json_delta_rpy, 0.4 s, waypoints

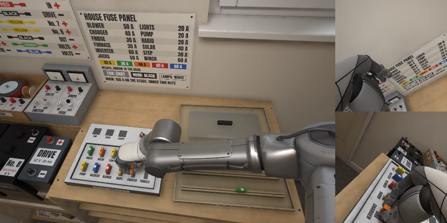R 544 -40 71, 2 6 -100, 8 99 6, 2, tips 17 42 135, 25 60 136, 7 61 135, -12 47 60. L 688 70 619, 0 0 -100, -100 0 0, 104, tips 9 10 133, 25 -112 135, 7 -113 135, -11 -113 131. Base. Camera 257 -187 711, 65 4 -76, 2 -100 -3

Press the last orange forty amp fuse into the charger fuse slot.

{"right": {"position": {"x": 2.0, "y": -0.5, "z": -6.5}, "rotation": {"roll": 0.7, "pitch": 2.9, "yaw": -1.2}, "grip": 0.00, "thumb": {"thumb_x": -1.0, "thumb_y": 15.8, "thumb_z": -5.4}, "index": {"index_x": -1.8, "index_y": -9.1, "index_z": -3.3}, "middle": {"middle_x": -1.1, "middle_y": -6.2, "middle_z": -3.0}, "ring": {"ring_x": 0.5, "ring_y": -0.7, "ring_z": 0.3}}, "base": {"forward": 0.0, "left": 0.2, "turn_left": 0.0}}
